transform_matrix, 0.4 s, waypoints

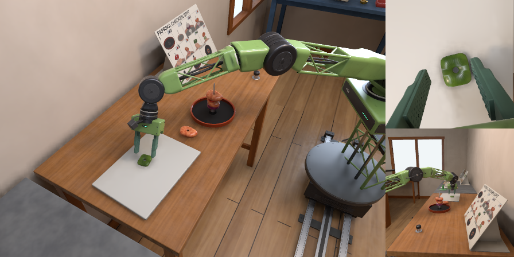R 1161 448 56, 14 45 -88, 95 -30 0, 57. Base. Camera 967 1106 815, 2 -72 -69, -100 -2 -1
matrix: 0.267 0.953 0.140 1.161 0.838 -0.302 0.454 0.448 0.475 -0.004 -0.880 0.056; gripper: 0.057
base: 0.000 0.000 0.000

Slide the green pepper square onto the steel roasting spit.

matrix: 0.263 0.953 0.149 1.169 0.833 -0.303 0.464 0.454 0.487 0.002 -0.873 0.022
